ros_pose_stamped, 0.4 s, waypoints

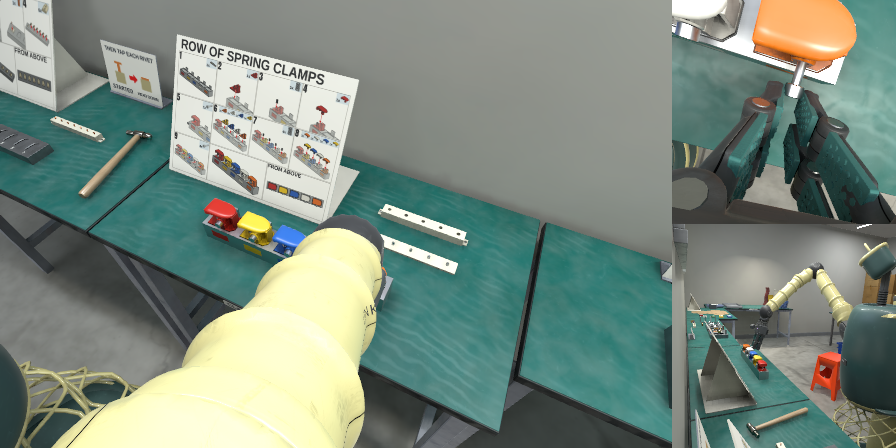R 626 -400 67, 25 7 -97, 29 -96 0, 12. Base. Camera 377 -571 637, 48 42 -77, 67 -74 1
pose: {position: {x: 0.6262, y: -0.4003, z: 0.0667}, orientation: {x: -0.981, y: -0.146, z: -0.128, w: 0.018}}
gripper: {position: 0.0125}
base: {forward: 0.0000, left: 0.0000, turn_left: 0.000}

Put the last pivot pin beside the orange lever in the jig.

pose: {position: {x: 0.6277, y: -0.4007, z: 0.0671}, orientation: {x: -0.981, y: -0.146, z: -0.129, w: 0.020}}
gripper: {position: 0.0276}
base: {forward: -0.0001, left: 0.0000, turn_left: 0.000}
